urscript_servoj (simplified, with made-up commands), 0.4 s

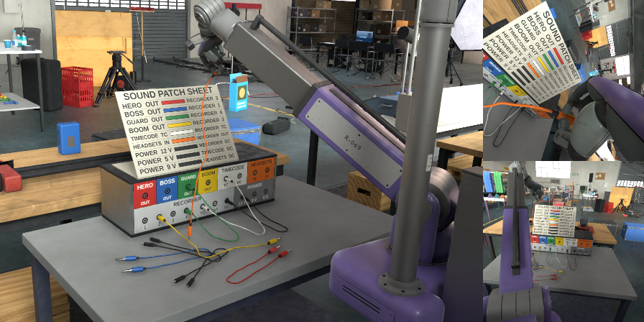R joints -28 123 230 -41 -96 7, 685 192 557, -2 -49 -87, 100 -5 0, 0, tips 16 38 104, 20 57 103, 7 33 70, -8 29 64, -17 31 57. Torso joints 654. Base. Camera -677 968 751, 81 -52 -28, -53 -85 4
servoj([-0.4917, 2.1424, 0.230, -0.7148, -1.6821, 0.1151])
rq_move(255)
set_thumb([0.016, 0.038, 0.104])
set_index([0.020, 0.057, 0.103])
set_middle([0.007, 0.033, 0.070])
set_ring([-0.008, 0.029, 0.064])
set_little([-0.017, 0.031, 0.057])
set_torso([0.654])
set_base([0.000, 0.000, 0.0000])

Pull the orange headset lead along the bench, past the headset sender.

set_thumb([0.018, 0.055, 0.090])
set_index([0.023, 0.042, 0.093])
set_ring([-0.008, 0.029, 0.063])
set_little([-0.017, 0.031, 0.058])
